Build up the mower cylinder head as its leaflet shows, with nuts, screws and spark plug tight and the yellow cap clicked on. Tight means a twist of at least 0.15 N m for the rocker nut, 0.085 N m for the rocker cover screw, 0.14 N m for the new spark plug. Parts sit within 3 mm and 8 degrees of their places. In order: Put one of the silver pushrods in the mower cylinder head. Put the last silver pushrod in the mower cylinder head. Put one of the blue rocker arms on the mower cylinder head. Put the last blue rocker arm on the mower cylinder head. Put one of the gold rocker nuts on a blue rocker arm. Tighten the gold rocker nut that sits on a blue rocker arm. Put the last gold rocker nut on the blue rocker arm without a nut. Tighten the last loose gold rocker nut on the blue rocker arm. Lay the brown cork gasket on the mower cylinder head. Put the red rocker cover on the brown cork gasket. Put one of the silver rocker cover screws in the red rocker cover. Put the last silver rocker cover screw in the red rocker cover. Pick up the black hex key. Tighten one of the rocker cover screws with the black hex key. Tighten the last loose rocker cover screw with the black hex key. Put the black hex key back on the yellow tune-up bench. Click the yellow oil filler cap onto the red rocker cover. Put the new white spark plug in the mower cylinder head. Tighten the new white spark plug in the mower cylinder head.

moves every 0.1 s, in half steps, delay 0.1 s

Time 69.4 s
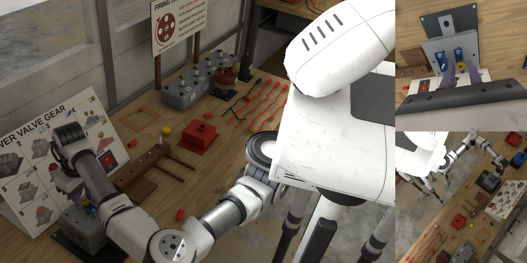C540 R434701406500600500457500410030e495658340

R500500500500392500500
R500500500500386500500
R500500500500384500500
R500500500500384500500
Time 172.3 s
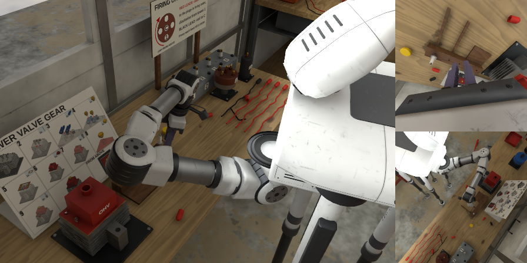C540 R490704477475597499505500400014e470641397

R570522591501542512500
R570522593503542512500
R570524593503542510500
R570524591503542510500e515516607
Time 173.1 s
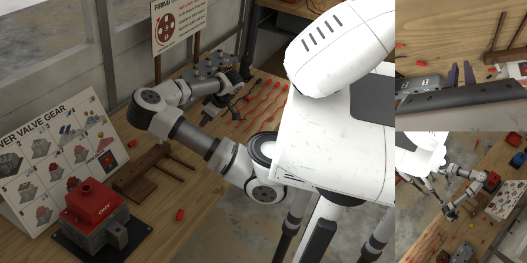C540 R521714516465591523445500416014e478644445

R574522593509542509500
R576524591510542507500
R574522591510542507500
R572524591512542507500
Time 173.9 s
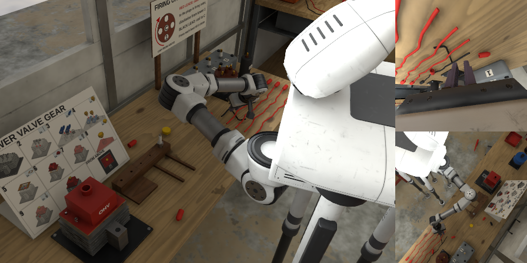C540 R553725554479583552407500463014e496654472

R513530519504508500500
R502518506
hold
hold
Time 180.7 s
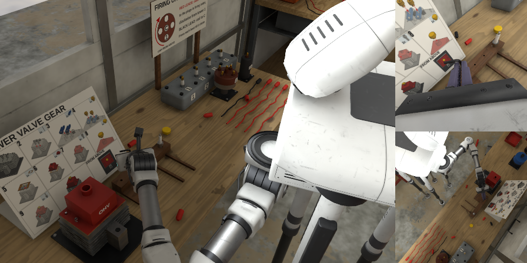C540 R457711463471558576594500535005e503684333

R498510502
R498510502
R498508500
R500506500
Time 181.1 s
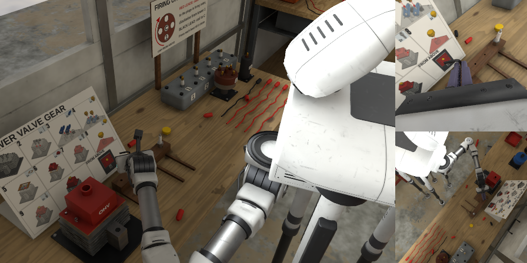C540 R456713463471558576594500535005e503686333

R500506500
R500508500
R498508500
R498506500
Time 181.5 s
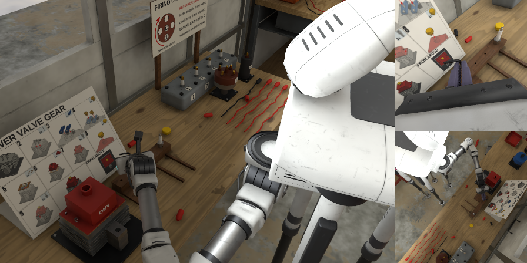C540 R456714463471558576594500535005e503687334

hold
R500502500
hold
hold
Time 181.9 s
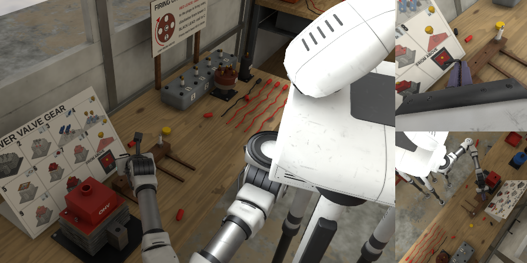C540 R456715463471558576594500535005e503687334

hold
R500514500
R502526500
R502526502
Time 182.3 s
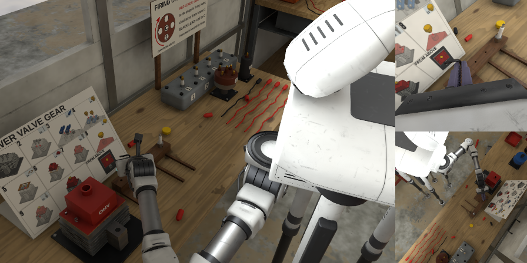C540 R456718463471558577594500535005e504689334

R500520500
R500512500
hold
hold
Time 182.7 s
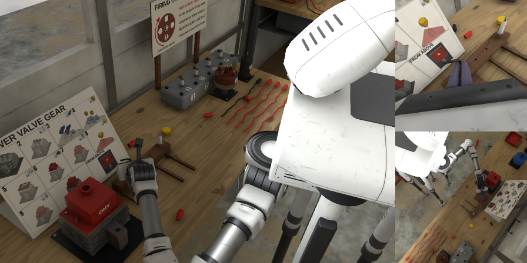C540 R456721464471558576594500535005e504691334

R500500500500500500517
hold
hold
hold
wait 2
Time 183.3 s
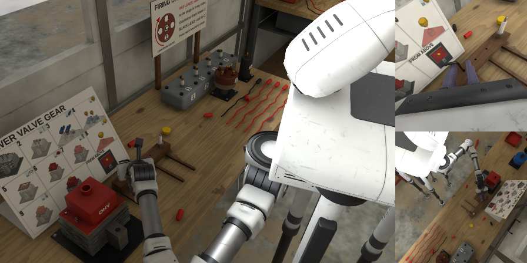C540 R456721464471558577594500535022e504691334

hold
hold
R505492488
R507482476498498500500
R506476470490484495500
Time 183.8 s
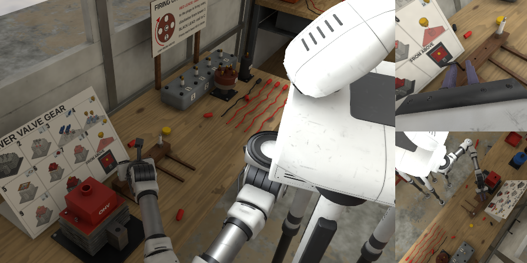C540 R457719461471558576593501536022e506689332

R502474472481468489500
R493478484471450480500
R486484493464432472500e397418572
R486484501464424466500
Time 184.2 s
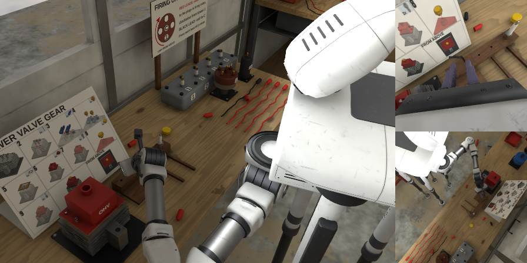C540 R456714457458576550575498566022e495677339

R488482505466422460500
R492482505473422454500
R496484508481420451500
R497482512489422447500
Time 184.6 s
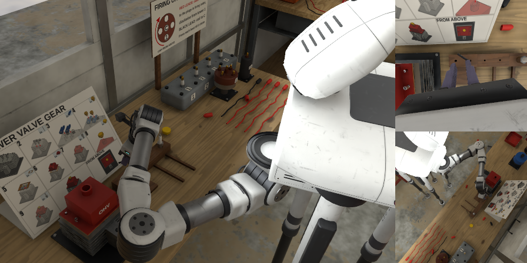C540 R454711458470595510525497597022e476662362

R501482516497424448500
R501490518503428452500
R499502518507438458500
R499516512506458472500
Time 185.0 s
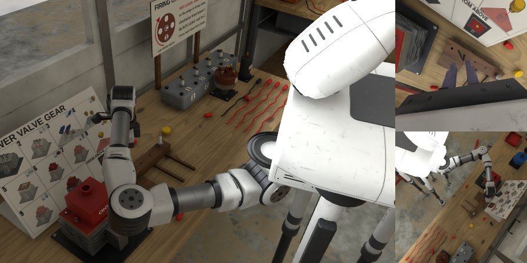C540 R454708462503600504471497596022e471663372

R500524506505478486500
R500516502
hold
hold
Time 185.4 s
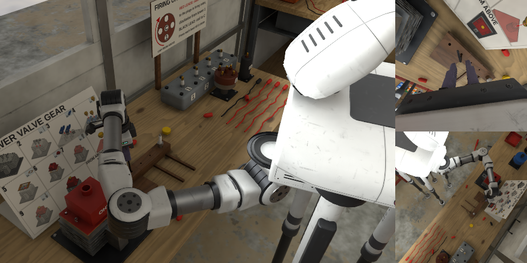C540 R454711463509599507462497592022e471666372

R502512502502500502500
R504528502
R506544502504502502500
R506552502
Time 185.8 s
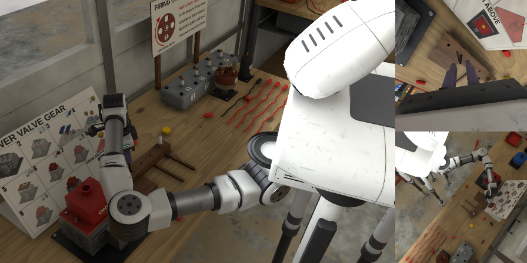C540 R455717463508599508462495592022e472669371

R504546504
R502532502
R502516502
hold
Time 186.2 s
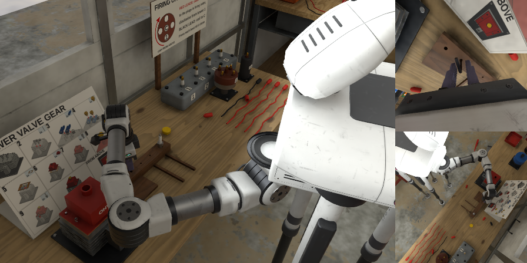C540 R455724464507599509462495593022e472673370

hold
R500500500500500500478
hold
hold
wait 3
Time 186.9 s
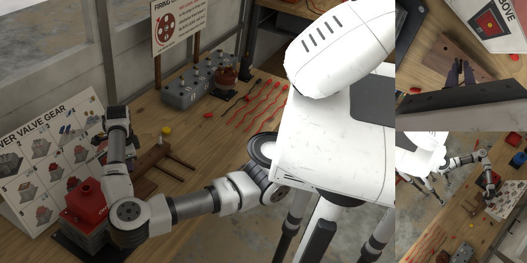C540 R455724464507599509462495593005e472673370

hold
hold
R500486500
R500468498
R498444494
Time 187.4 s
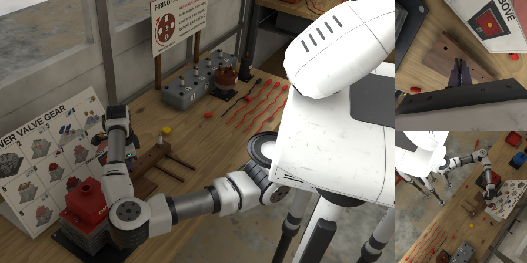C540 R455722464507599509462495593004e472671370

R495426486500498500500
R489416459498498502500e514462475
R484416429496496504500e525462455
R480420407494496504500e536458442
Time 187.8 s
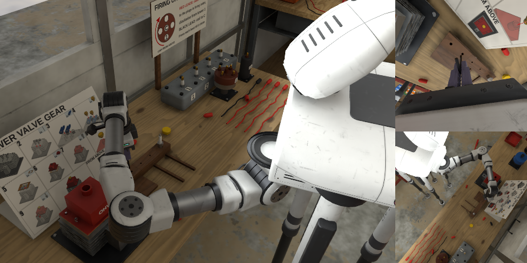C540 R454706457506600508461495592004e475663365

R476426396492496503500e550432435
R477432394492496503500e556430437
R476438396492494505500e564424444
R479458413494496504500e555442455
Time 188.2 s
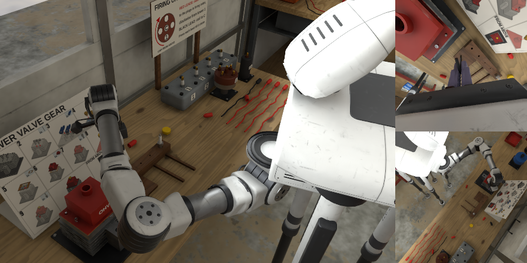C540 R449690435502600503458498591004e487648351

R486480433494496502500e536476468
R492504463496498502500e517498481
R495518486
R498514496
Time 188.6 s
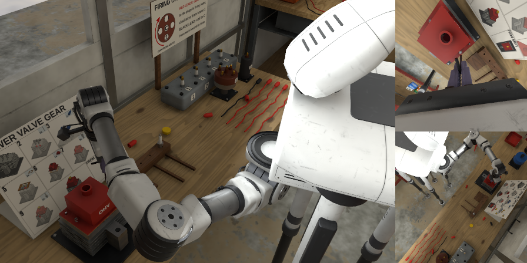C540 R446688423500600500456500590004e492646347

hold
hold
R502512502
R502524504
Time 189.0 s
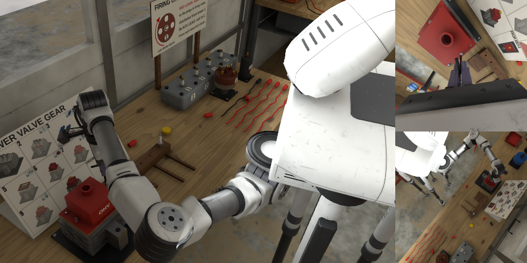C540 R446689423500600500456500590004e492646346

R500524502
R500516500
R500508500
R500504502
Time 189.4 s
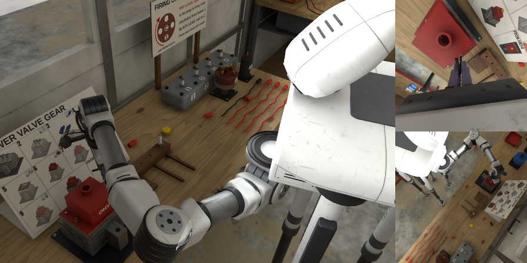C540 R446693423500600500456500590004e492648346

R502504502
R502506500
R500506500
R500508500
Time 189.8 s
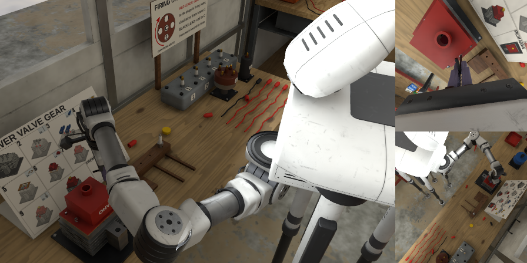C540 R446694423500600500456500590004e491648346

hold
hold
R498500500
R498494500
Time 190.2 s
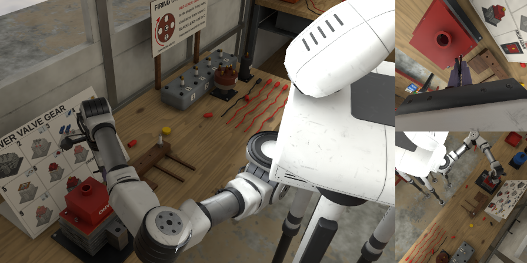C540 R446695423500600500456501590004e491649346

hold
hold
hold
R500502500
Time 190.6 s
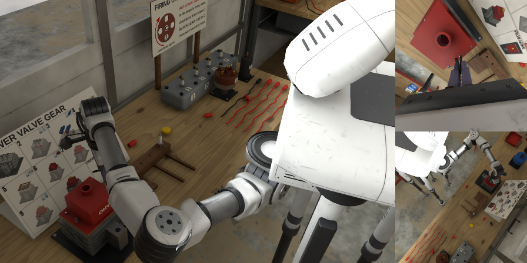C540 R446694423500600500456500590004e491648346

R500506500
R500508500
R500508500
hold
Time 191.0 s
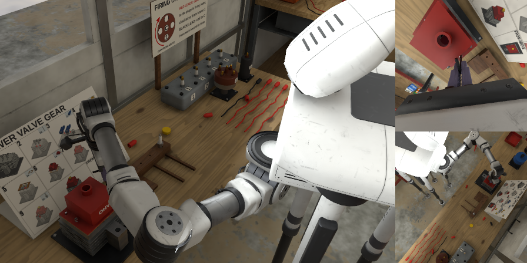C540 R446695423500600500456500590004e491648346

hold
hold
R498502500500522502500
R498502500500550502500
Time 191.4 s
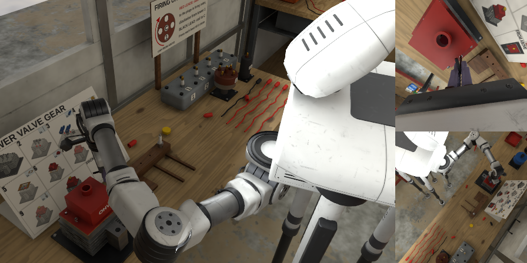C540 R446695423501600500462500593004e491649346

R498502500500578500500
R498502500500600500500e498512498
R498502500502612502500e502502498
R498502500502614502500
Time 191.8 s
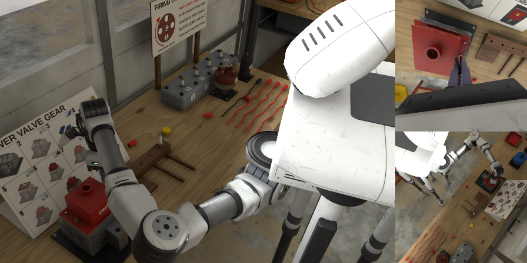C540 R447695423501600499530500595004e491651346

R496502500502614500500e500500500
R496502500500614500500e502496498
R498502502502614502500
R498502502502614502500e502500498
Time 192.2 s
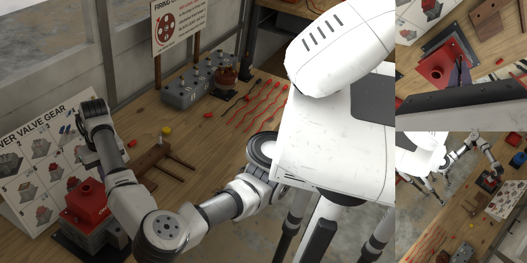C540 R446695422500600499591500541004e490652346

R498502502502612500500e504492498
R498502500502612500500
R498502500502614500500e502500498
R498502500500614500500
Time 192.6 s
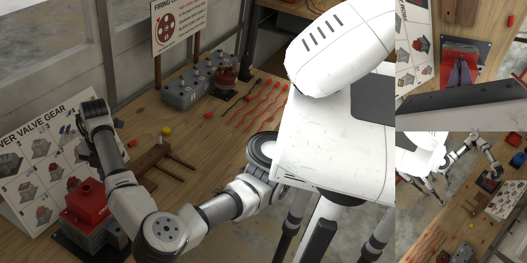C540 R446695422500600500591500459004e491652346

R498502502500612502500e498508500
R498502502500612500500e502492500
R498502500500612500500
R498502500500612500500e498506500
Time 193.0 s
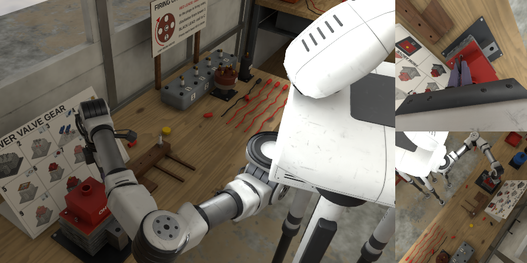C540 R446695423500600500520500402004e490652346

R498502500500612500500e502492500
R500502500500612500500
R500500500500612502500
R500500500500606502500
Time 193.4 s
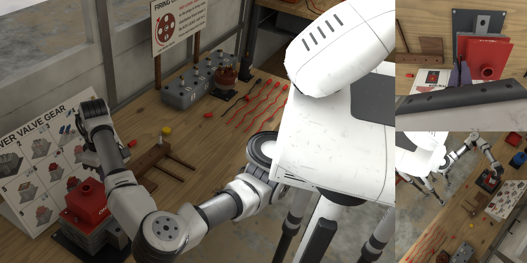C540 R445695423500600500449500414004e490654346

R500500500500566500500
R500500500500524500500
hold
hold
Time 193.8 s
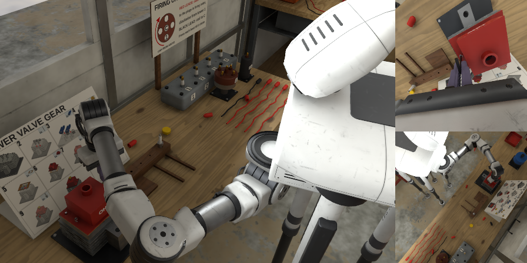C540 R446695423500600501426501433004e489656346

R500492498500494500500
R500484498500482500500
R500480498498444500500
R500482500498408500500e510458503
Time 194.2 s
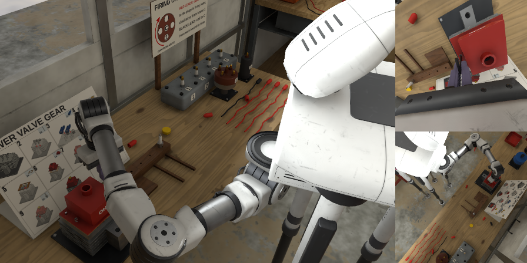C540 R446693423500600500440500420004e490653346

R500482502500392500500e514454501
R500484500502388500500e516456501
R500488500500388500500e516460501
R500492500500388500500e516460503
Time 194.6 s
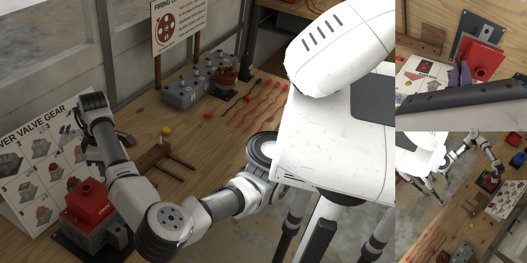C540 R446690423500600500519500402004e493644347

R500496500500388500500
R500500500500388500500e506488500
R500500500500388500500e502496500
R500500500500388500500e500500498
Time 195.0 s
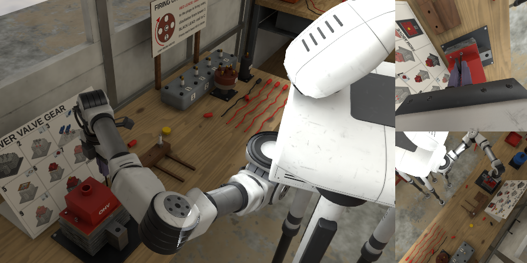C540 R446689423500600500586500448004e494639347

R500500498500388500500e502498498
R502500500500388500500e500504498
R500500500500388500500e502500498
R500500500500388500500e500504498
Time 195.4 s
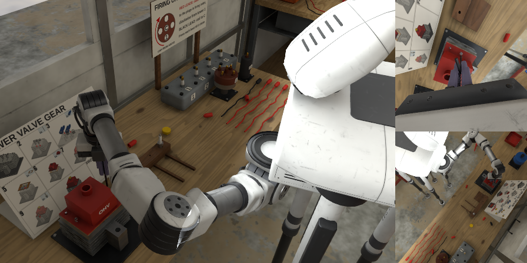C540 R446689423500600500596500530004e495639347

R500500500500388500500e500502498
R500500500500388500500e502494500
R502502500500388500500e500500500
R502502500500388500500e502498500
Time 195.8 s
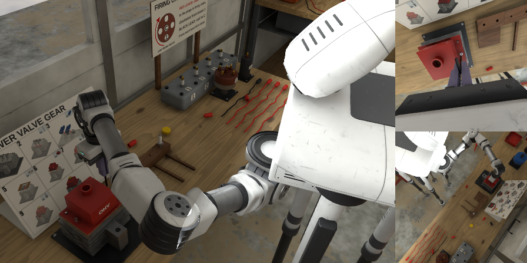C540 R446689423500600500541500591004e495639347

R500500500500388500500e498502502
R500498500500396500500
R500500500500434500500
R500500500
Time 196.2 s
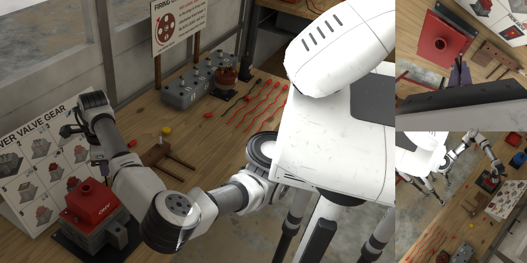C540 R446689423500600500473500596004e496637347

R500500500500496500500
hold
R500500500
R500502500
R500512502
R500522502
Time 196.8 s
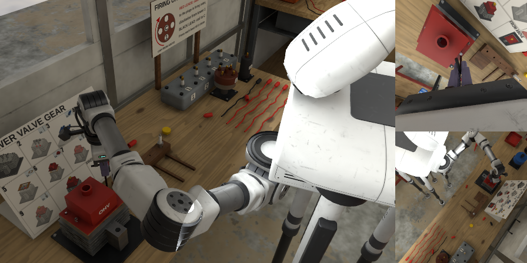C540 R446690423500600500472500596004e495637347

R500522502
R500516500
R500508500
R500504500
